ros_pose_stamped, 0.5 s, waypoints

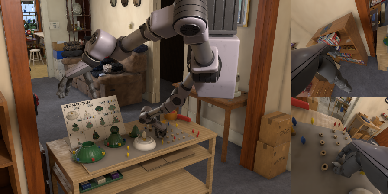R 326 -519 887, 5 -13 -99, -99 -15 -3, 10, tips 15 29 124, 22 64 126, 5 44 74, -11 40 66, -27 38 59. L 488 386 1467, 0 0 -100, -100 0 0, 96, tips 15 12 123, 26 -105 124, 5 -106 125, -16 -106 122, -40 -102 103. Base. Camera 34 1327 1788, 20 -93 -31, -98 -21 0
right_pose: {position: {x: 0.3257, y: -0.5195, z: 0.8868}, orientation: {x: 0.754, y: -0.653, z: 0.063, w: 0.031}}
right_gripper: {position: 0.0104}
right_thumb: {thumb_x: 0.0152, thumb_y: 0.0286, thumb_z: 0.1243}
right_index: {index_x: 0.0220, index_y: 0.0641, index_z: 0.1257}
right_middle: {middle_x: 0.0050, middle_y: 0.0438, middle_z: 0.0744}
right_ring: {ring_x: -0.0113, ring_y: 0.0397, ring_z: 0.0659}
right_little: {little_x: -0.0270, little_y: 0.0376, little_z: 0.0593}
left_pose: {position: {x: 0.4883, y: 0.3859, z: 1.4672}, orientation: {x: -0.707, y: 0.707, z: 0.000, w: 0.001}}
left_gripper: {position: 0.0960}
left_thumb: {thumb_x: 0.0150, thumb_y: 0.0120, thumb_z: 0.1231}
left_index: {index_x: 0.0259, index_y: -0.1054, index_z: 0.1244}
left_middle: {middle_x: 0.0050, middle_y: -0.1062, middle_z: 0.1253}
left_ring: {ring_x: -0.0161, ring_y: -0.1063, ring_z: 0.1217}
left_little: {little_x: -0.0397, little_y: -0.1020, little_z: 0.1032}
base: {forward: 0.0000, left: 0.0000, turn_left: 0.000}

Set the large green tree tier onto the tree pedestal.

right_pose: {position: {x: 0.3256, y: -0.5198, z: 0.8863}, orientation: {x: 0.754, y: -0.653, z: 0.063, w: 0.031}}
right_gripper: {position: 0.0000}
right_thumb: {thumb_x: 0.0153, thumb_y: 0.0365, thumb_z: 0.1243}
right_index: {index_x: 0.0208, index_y: 0.0541, index_z: 0.1253}
right_middle: {middle_x: 0.0050, middle_y: 0.0438, middle_z: 0.0743}
right_ring: {ring_x: -0.0113, ring_y: 0.0398, ring_z: 0.0663}
right_little: {little_x: -0.0273, little_y: 0.0377, little_z: 0.0595}
left_pose: {position: {x: 0.4882, y: 0.3860, z: 1.4667}, orientation: {x: -0.707, y: 0.707, z: 0.000, w: 0.001}}
base: {forward: 0.0003, left: 0.0001, turn_left: 0.000}
